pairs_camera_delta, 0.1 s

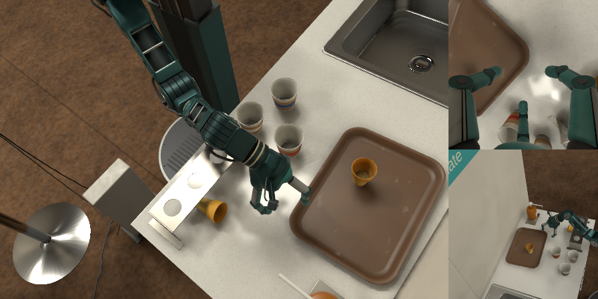R 142 108 862, 40 58 71, -80 -16 58, 84, tips 0 -50 153, 44 25 152, -43 25 152. Camera 1830, -17 -48 -86

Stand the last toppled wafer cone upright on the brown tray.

position x=-34 y=+10 z=+9 rotation rx=+2.5 ry=-5.7 rz=+7.8 grip=+1 thumb thumb_x=+0 thumb_y=+0 thumb_z=+0 index index_x=+0 index_y=+0 index_z=+0 middle middle_x=+0 middle_y=+0 middle_z=+0
